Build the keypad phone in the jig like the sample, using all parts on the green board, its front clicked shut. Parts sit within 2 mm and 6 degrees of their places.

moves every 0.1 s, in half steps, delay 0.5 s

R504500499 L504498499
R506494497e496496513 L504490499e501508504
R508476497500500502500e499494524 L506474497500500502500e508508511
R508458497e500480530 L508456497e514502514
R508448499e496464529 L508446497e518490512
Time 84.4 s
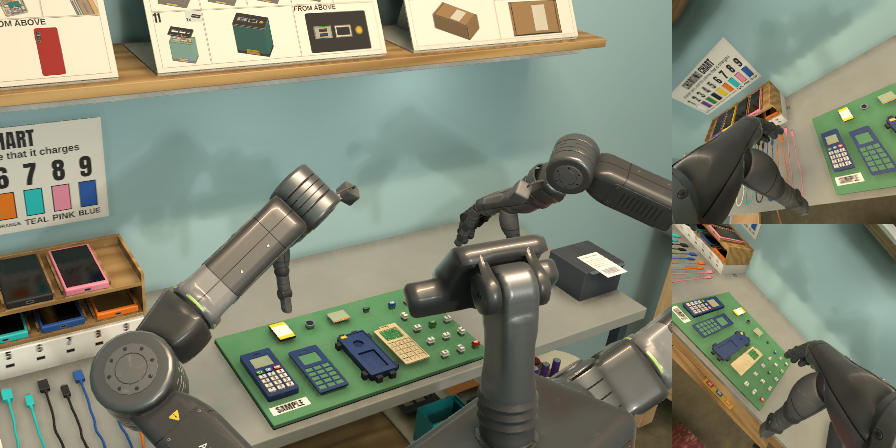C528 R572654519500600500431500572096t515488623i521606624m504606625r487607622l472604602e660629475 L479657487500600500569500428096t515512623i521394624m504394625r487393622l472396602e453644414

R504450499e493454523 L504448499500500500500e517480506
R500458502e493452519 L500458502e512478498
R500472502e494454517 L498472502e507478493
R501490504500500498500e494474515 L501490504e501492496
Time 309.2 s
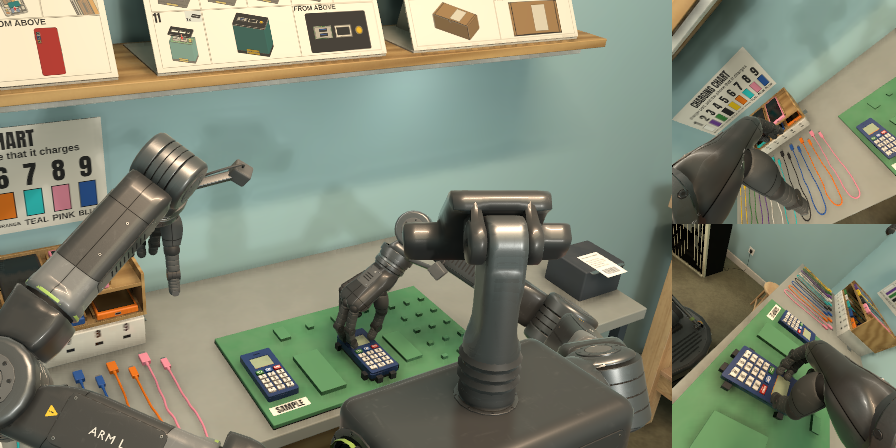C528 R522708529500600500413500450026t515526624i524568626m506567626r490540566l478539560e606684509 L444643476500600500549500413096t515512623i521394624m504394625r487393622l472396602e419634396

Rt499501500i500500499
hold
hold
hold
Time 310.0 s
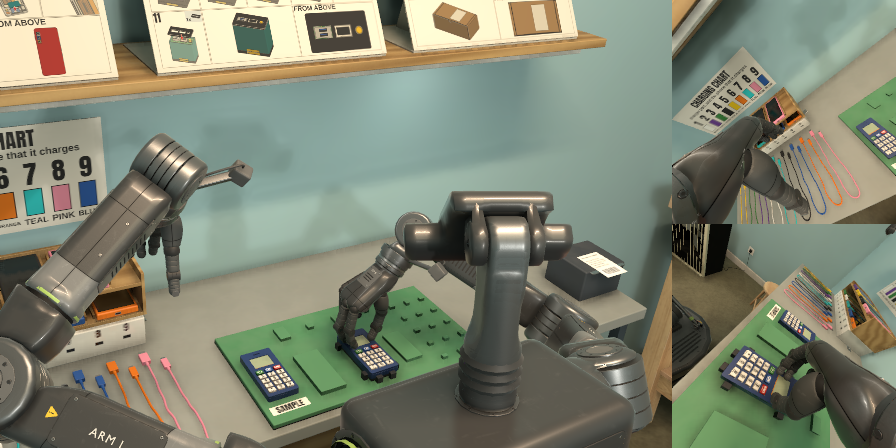C528 R522708529500600500413500450026t515526624i524567625m506567626r490540566l478539560e606684509 L444643475500600500549500413096t515512623i521394624m504394625r487393622l472396602e419635396

R500478498m500501500
R506468499t499498500i500501500
R516464498t500500499m500499500
R530458500
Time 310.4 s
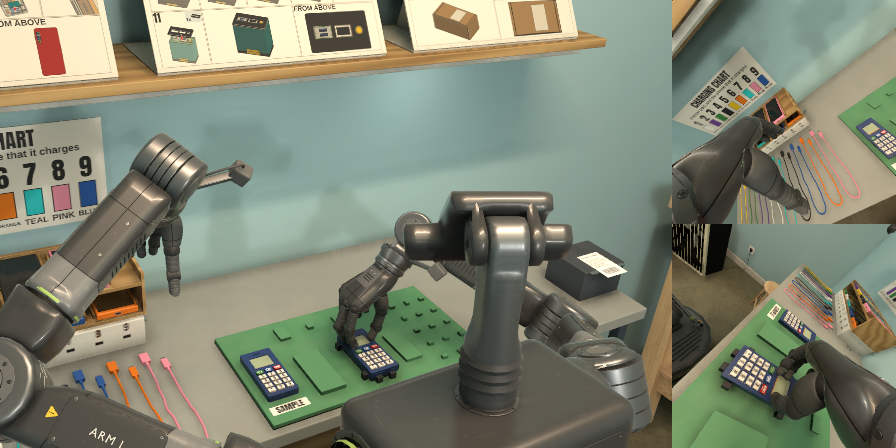C528 R522708529500600500413501450026t515527624i523567625m506568625r490540566l478539560e606684509 L444643475500600500549500413096t515512623i521394624m504394625r487393622l472396602e419635396

R543448502i500499500
R551440503
R553438503
R547444501
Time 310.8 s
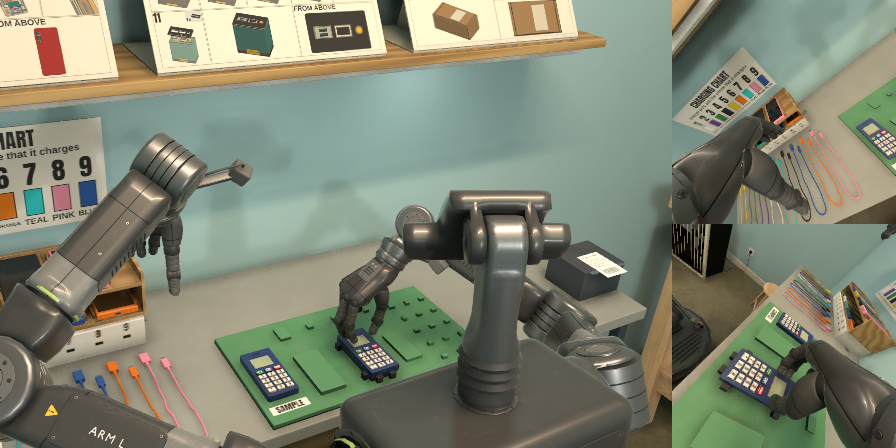C528 R523704529500600500413500450031t514524625i524570625m506570625r490540566l478539560e605682510 L444643476500600500549500413096t515512623i521394624m504394625r487393622l472396602e419635396

R535458501
R520476499
R508488499
hold
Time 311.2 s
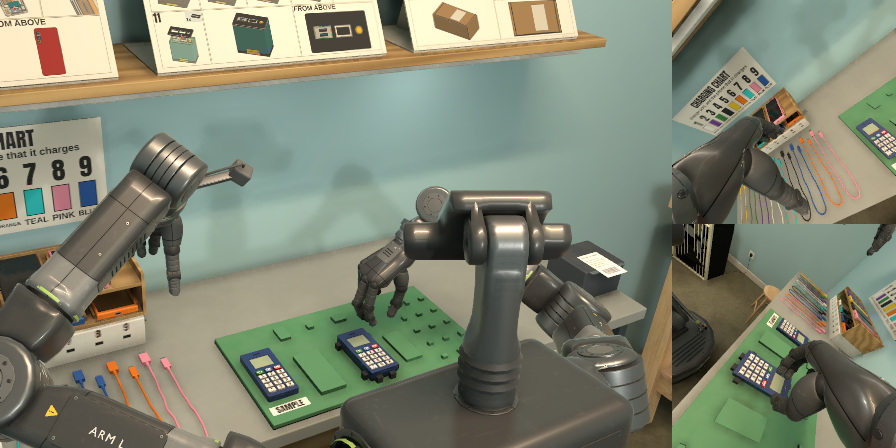C528 R532693529500600500413500450030t515524624i524569625m506569625r490540566l478539560e610678510 L444643476500600500549500413096t515512623i521394624m504394625r487393622l472396602e419634396

hold
hold
hold
R492512497t500501500i500499500m500499500
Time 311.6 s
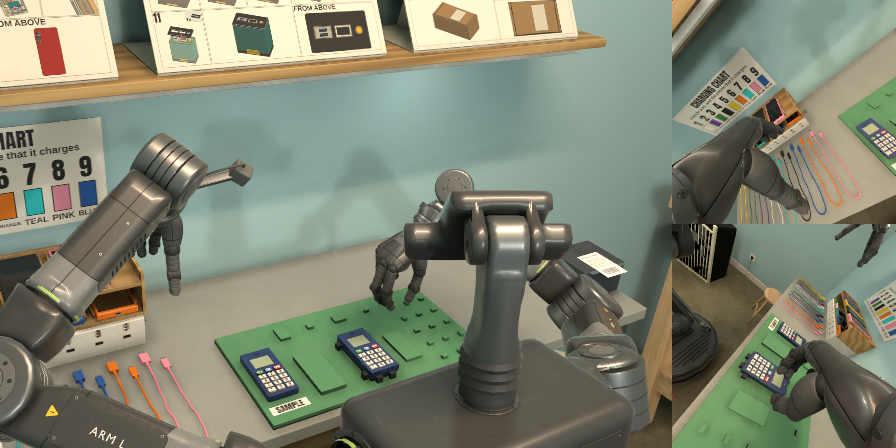C528 R538686530500600500413500450029t515524624i524569625m506569625r490540566l478539560e614675510 L444643476500600500549500413096t515512623i521394624m504394625r487393622l472396602e419634396

R479526497t501506499i500497499m500497499r500500499l501500499e492506499
R465544495t500501500i500499500m500499500r499500500
R457552494t501505499i500497499m500497499r500500499
R451560495t500499501i500500501m500500501r500500501
R451558495t500502500i500499500m500498500r500501500
R461546495t500498501i500501501m500501501r500500501
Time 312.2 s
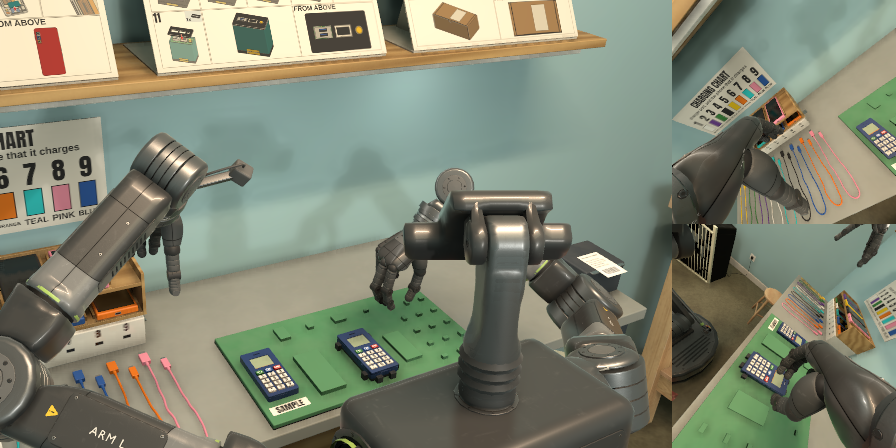C528 R537687530500600500413500450029t515524624i524569625m506569625r490540566l478539560e614675510 L444643476500600500549500413096t515512623i521394624m504394625r487393622l472396602e419634396

R473534496i500501500m500501500
R488520498
R498512498
R502506498
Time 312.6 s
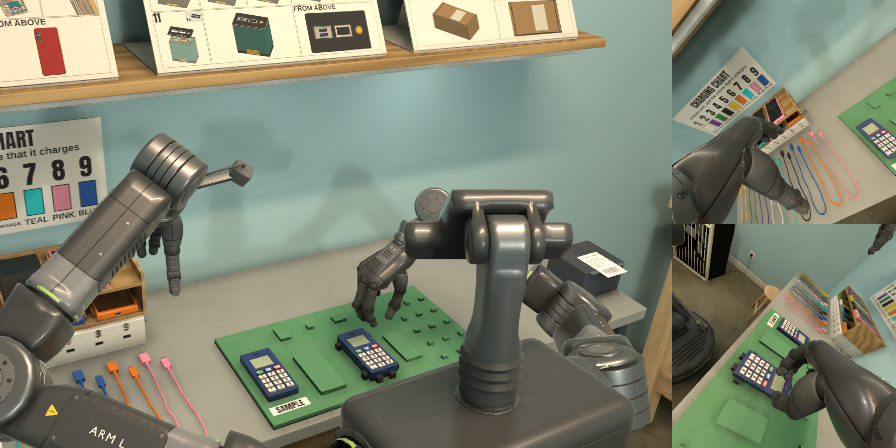C528 R529697529500600500413500450023t515529624i524566625m506566625r490540566l479539559e609679510 L444644476500600500549500413096t515512623i521394624m504394625r487393622l472396602e419634396

hold
hold
hold
R500502500
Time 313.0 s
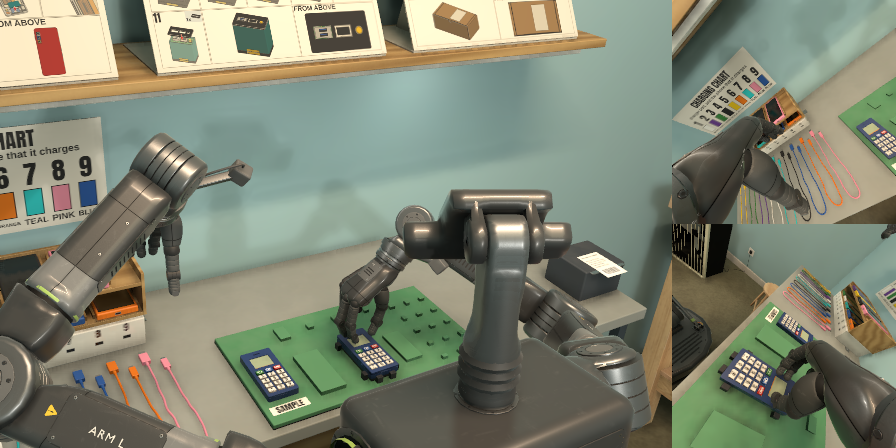C528 R522705529500600500413500450025t515527624i524567625m506567626r490540566l479539559e605682510 L444643476500600500549500413096t515512623i521394624m504394625r487393622l472396602e419634396

R500504500
R502506498
R502504498
R502504498
hold
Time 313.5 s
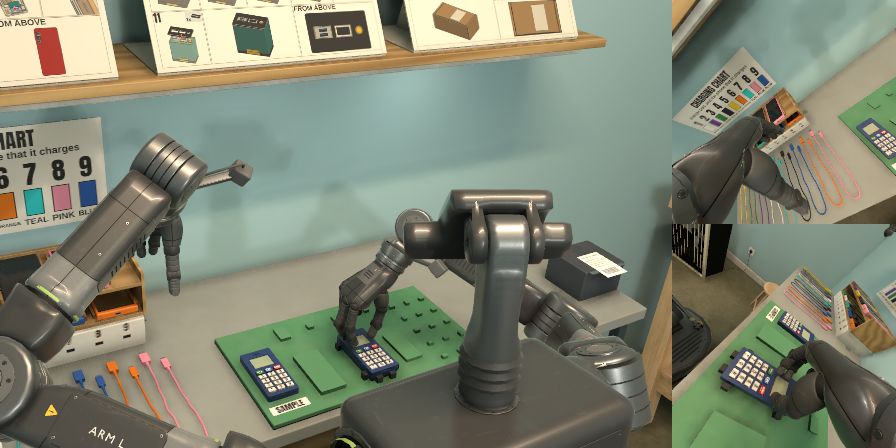C528 R522706529500600500413500450026t515527624i524567625m506567625r490540566l479539559e606683509 L444643476500600500549500413096t515512623i521394624m504394625r487393622l472396602e419634396

hold
R502502500500502500500
hold
R502500500500502500500
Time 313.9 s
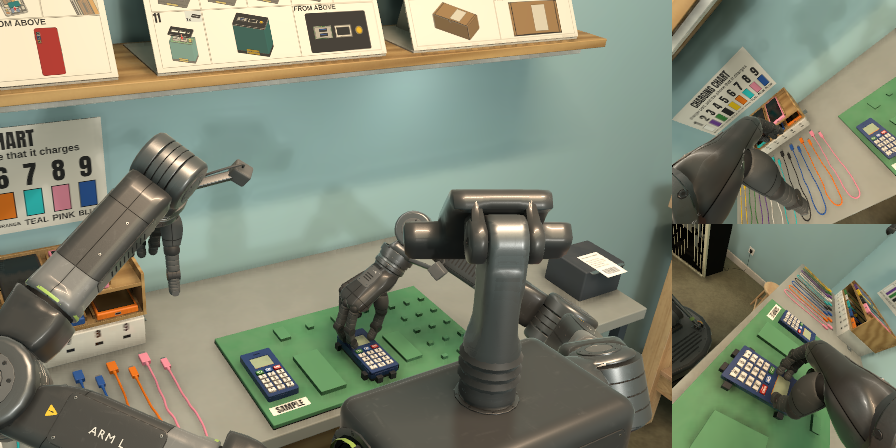C528 R522708529500600500413500450026t515527624i524567625m506567625r490540567l479539559e606683509 L444643476500600500549500413096t515512623i521394624m504394625r487393622l472396602e419634396

hold
hold
hold
hold
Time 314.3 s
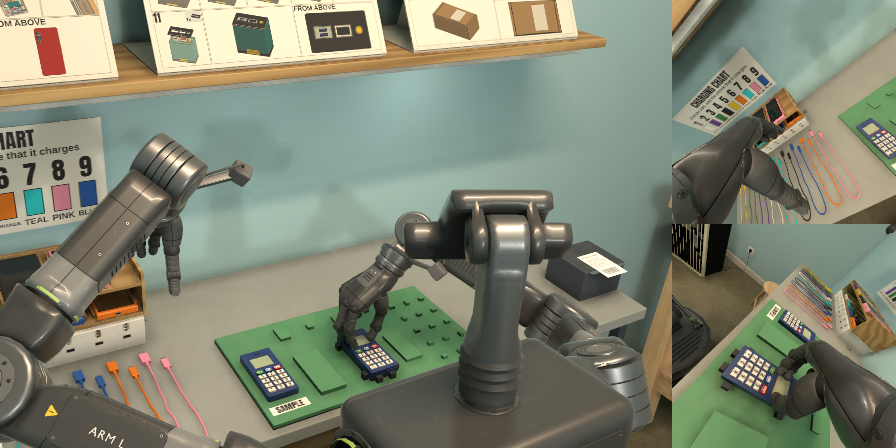C528 R522708529500600500413500451025t515527624i524567625m506567625r490540567l479539559e606684509 L444643475500600500549500413096t515512623i521394624m504394625r487393622l472396602e419634396

hold
hold
hold
R502500498500502500500
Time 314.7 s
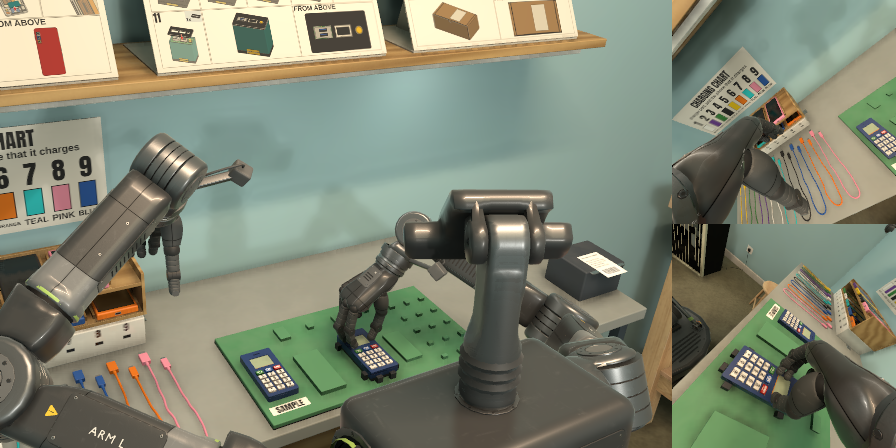C528 R523708529500600500413500451026t515527624i524567625m506567625r490540567l479539559e606684509 L444643476500600500549500413096t515512623i521394624m504394625r487393622l472396602e419634396

R502500500500504500500
R502500500500506500500
hold
R502500498500504500500
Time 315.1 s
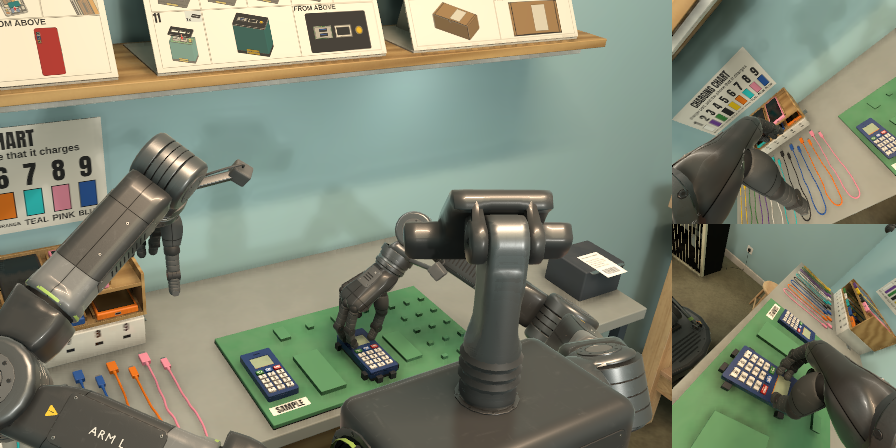C528 R523708529500600500413500451026t515527624i524567625m506567625r490540567l479539559e606684509 L444643475500600500549500413096t515512623i521394624m504394625r487393622l472396602e419634396

Rt500499500
hold
hold
hold
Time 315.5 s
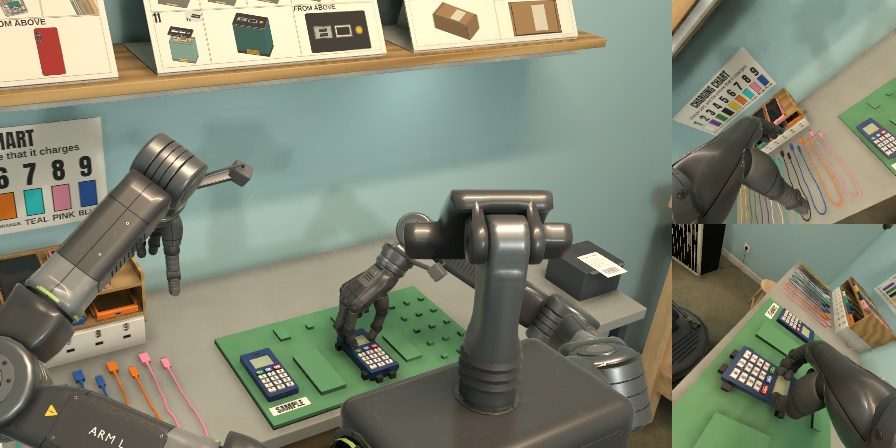C528 R523708529500600500411500454025t515527624i524567625m506567625r490540567l479539559e606684509 L444643475500600500549500413096t515512623i521394624m504394625r487393622l472396602e419634396

R502502500
R502504500
R502506500
hold
R502508500
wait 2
R502500500t501497500i500503501m500502500
R502492500
R502480498t501496500i501504500
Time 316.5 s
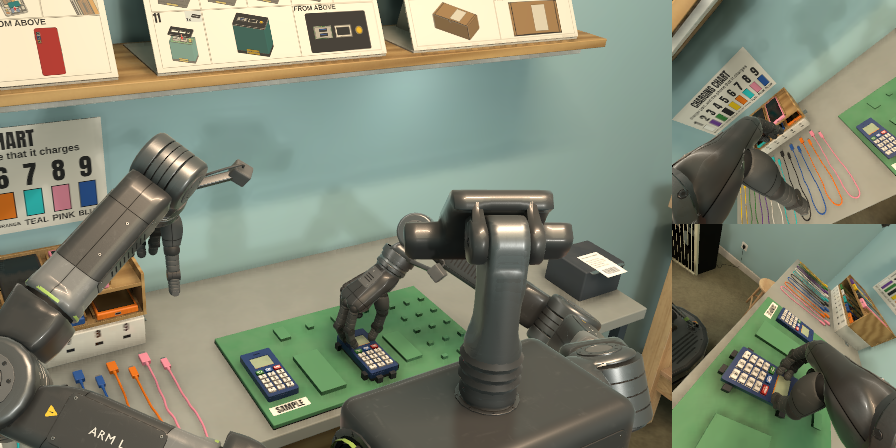C528 R523708529500600500411500455026t515526624i524567625m506567625r490540567l479539559e607684509 L444643475500600500549500413096t515512623i521394624m504394625r487393622l472396602e419634396

R502468498t500499500
R510464499t499501500i500500499
R522464499i499499500
R536456501i499498500
R545446502
R551438503
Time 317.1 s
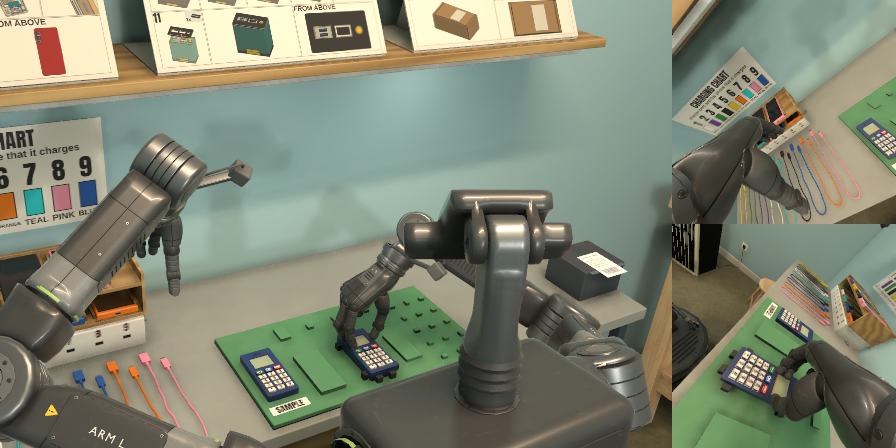C528 R523707529501600499411500455031t516524624i524570626m506569625r490540567l479539559e607683509 L444644476500600500549500413096t515512623i521394624m504394625r487393622l472396602e419634396

R551440503
R538452501
R526468500
R512484500
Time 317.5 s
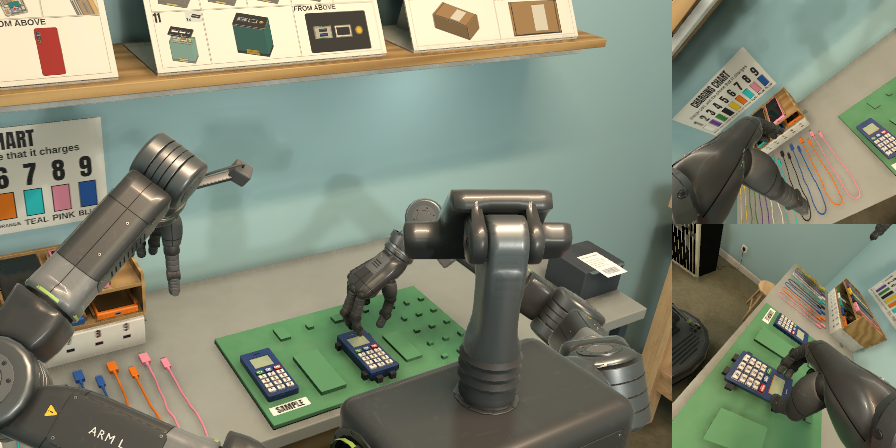C528 R527699529500600500411500455030t515524624i524570625m506569625r490540567l479539559e609680510 L444643475500600500549500413096t515512623i521394624m504394625r487393622l472396602e419634396

R504492499
hold
hold
R502498498
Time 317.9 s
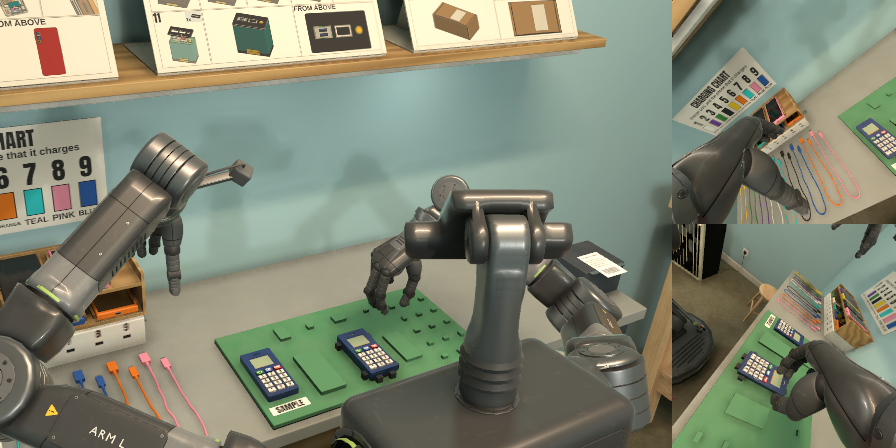C528 R536688530500600500411500455029t515525624i523569625m506569625r490540567l479539559e614676510 L444643475500600500549500413096t515512623i521394624m504394625r487393622l472396602e419634396

hold
hold
hold
hold
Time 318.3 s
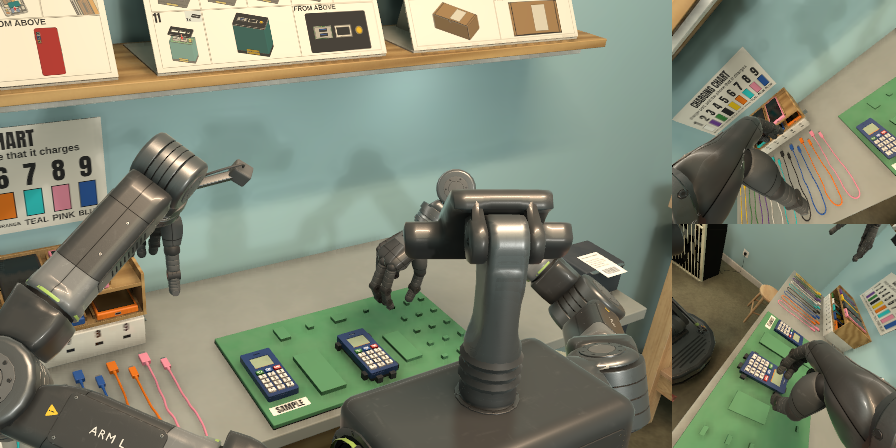C528 R537686530500600500411500455029t515525624i523569625m506569625r490540567l479539559e615675510 L444643476500600500549500413096t515512623i521394624m504394625r487393622l472396602e419634396

hold
hold
hold
hold
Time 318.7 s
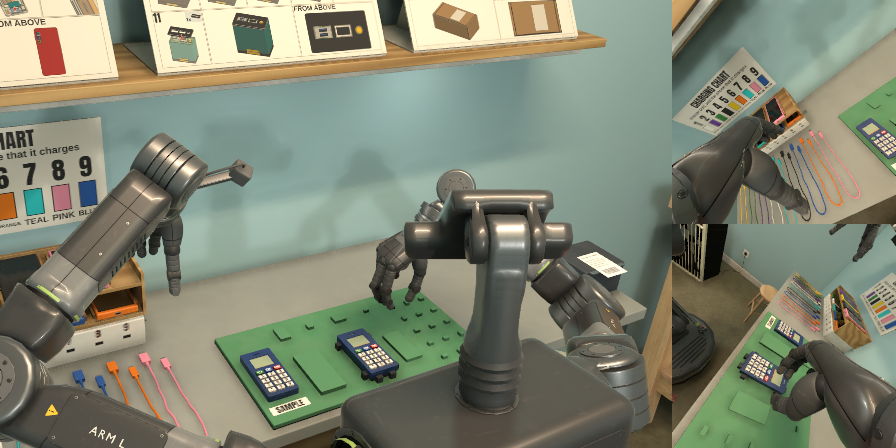C528 R538686530500600500411500455029t515525624i523569625m506569625r490540567l479539559e615675510 L444643476500600500549500413096t515512623i521394624m504394625r487393622l472396602e419634396

hold
hold
hold
hold
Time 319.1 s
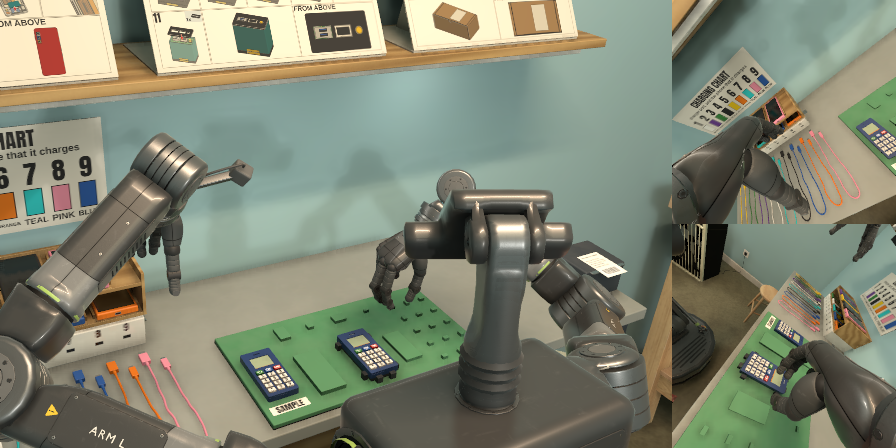C528 R538686530500600500411500455029t515525624i523569625m506569625r490540567l479539559e615675510 L444643476500600500549500413096t515512623i521394624m504394625r487393622l472396602e419634396

done
